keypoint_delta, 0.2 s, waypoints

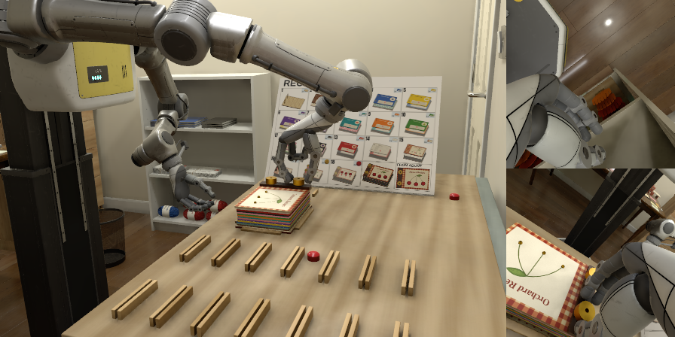R 90 275 974, 0 100 -1, -90 0 44, 28, tips 15 29 134, 26 73 135, 7 73 135, -11 43 71. L -150 446 1364, 87 34 -34, 32 -94 -12, 14, tips 16 -36 134, 25 -66 136, 6 -66 135, -11 -67 131. Base. Camera 1198, -1 25 97, 100 4 0

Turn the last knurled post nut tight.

R500500500493500503507500497t501504500i500495500m500495500r499500499 L500500500498504500501496499t500500500m500500500 B500500500
